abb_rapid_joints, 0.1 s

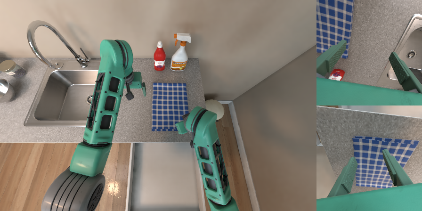R joints -17 -36 57 94 125 137 124, 374 -134 265, 15 0 -99, -34 94 -5, 60. L joints -12 -1 87 23 127 139 139, 517 123 350, 0 0 -100, 0 100 0, 104. Torso joints 492. Base. Head 0 69. Camera 256 0 859, 36 0 -93, 0 -100 0
T_ROB_R: MoveAbsJ [-16.7,-36.0,57.2,94.4,125.4,137.4,123.9], vmax, fine, tool0;
T_ROB_R: g_MoveTo 59.6;
T_ROB_L: MoveAbsJ [-12.3,-1.3,87.2,22.6,126.6,139.3,138.9], vmax, fine, tool0;
T_ROB_L: g_MoveTo 104.0;
Set_torso [491.7];
Set_base [0.0,0.0,0.0];
Set_head [-0.1,68.8];

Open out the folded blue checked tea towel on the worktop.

T_ROB_R: MoveAbsJ [-16.9,-36.3,57.1,94.6,125.4,137.4,124.1], vmax, fine, tool0;
T_ROB_L: MoveAbsJ [-12.3,-1.9,87.6,22.8,126.5,139.4,138.8], vmax, fine, tool0;
Set_base [37.6,-9.0,0.1];
